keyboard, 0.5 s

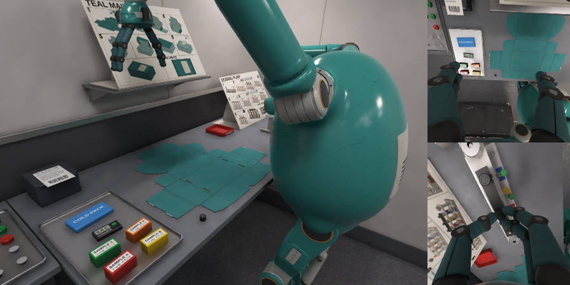R 360 305 1353, 4 100 -3, 53 -5 -85, 5, tips 0 -11 144, 12 14 146, -12 8 145. L -197 64 717, -1 100 0, 62 1 78, 126, tips 0 75 145, 12 -74 147, -12 -74 147. Base. Camera 461, 0 38 92, 100 0 0

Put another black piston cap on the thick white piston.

R> a1 f19 x5 thumb 0 1 -1
